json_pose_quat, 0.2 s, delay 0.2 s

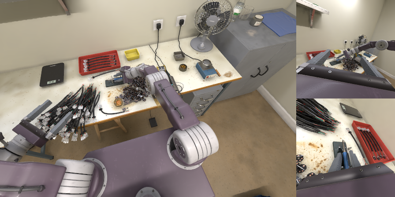R 680 25 811, 46 65 -61, 84 -9 53, 29. L 355 271 1070, 71 -70 -7, -70 -71 -3, 110. Camera 7 -18 1571, 50 -15 -86, -29 -96 0
{"right": {"position": [0.680, 0.025, 0.811], "rotation": [0.049, -0.594, -0.672, -0.440], "gripper": 0.029}, "left": {"position": [0.355, 0.271, 1.070], "rotation": [0.248, 0.674, -0.285, 0.635], "gripper": 0.110}}

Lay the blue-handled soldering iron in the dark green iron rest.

{"right": {"position": [0.652, 0.010, 0.855], "gripper": 0.054}, "left": {"rotation": [0.248, 0.673, -0.286, 0.635]}}
